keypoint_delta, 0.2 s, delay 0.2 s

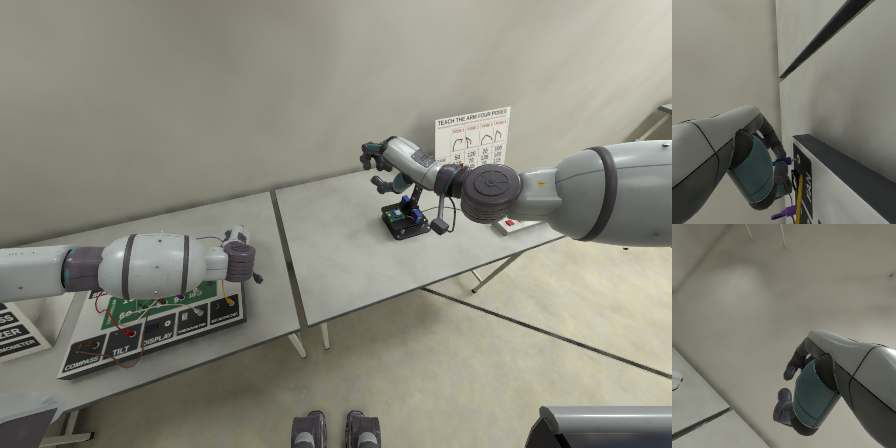R 82 346 441, -49 71 51, -50 -71 50, 6, tips 24 39 133, 26 77 135, 9 54 93. L -402 672 450, -79 58 18, -19 3 -98, 0, tips 22 -44 133, 27 -69 135, 9 -56 78. Base. Head 0 51. Camera 740, 0 78 63, 100 0 0

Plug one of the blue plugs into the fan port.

R500500501502503497497497502t500500500i500500500m500500500 L501508499500499500500500500t505484492i503515491m500500501 B500500500 E500499
